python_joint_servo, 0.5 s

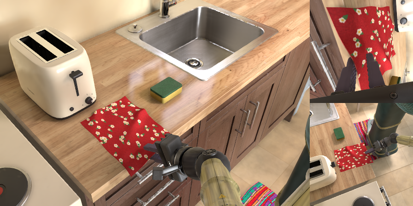R joints 0 96 -48 128 18 -43 -10, 268 -419 920, 1 -87 -50, 0 -50 87, 18. Torso joints 847. Camera 650 -20 1585, -53 -53 -66, -71 70 1
arm.servo_j([-0.004, 1.669, -0.836, 2.236, 0.321, -0.746, -0.168])
arm.gripper.move(0.018)
torso.move(0.847)

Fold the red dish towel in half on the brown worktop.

arm.servo_j([-0.020, 1.660, -0.831, 2.257, 0.325, -0.749, -0.167])
arm.gripper.move(0.000)
